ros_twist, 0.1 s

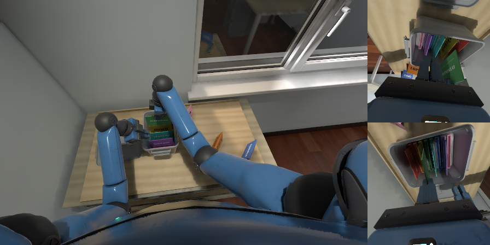R 549 60 232, 7 21 -98, -100 4 -6, 1. L 468 125 201, 17 -46 -87, 98 6 16, 9. Base. Camera 100 -9 855, 54 -7 -84, -13 -99 0

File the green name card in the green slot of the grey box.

right_twist: {linear: {x: 0.024, y: 0.002, z: -0.152}, angular: {x: -0.15, y: 0.20, z: 0.10}}
right_gripper: {position: 0.000}
left_twist: {linear: {x: 0.000, y: 0.000, z: 0.000}, angular: {x: 0.00, y: 0.00, z: 0.00}}
left_gripper: {position: 0.009}
cmd_vel: {linear: {x: 0.000, y: 0.000}, angular: {z: 0.00}}
